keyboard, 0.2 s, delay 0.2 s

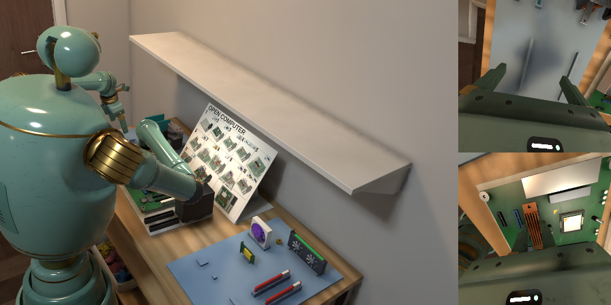R -205 911 1218, 0 100 0, 84 0 54, 24. L -373 841 1487, 20 97 16, 63 0 -78, 110. Base. Camera 964, 6 53 85, 99 -11 0

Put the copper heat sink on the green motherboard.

R> f2 x23
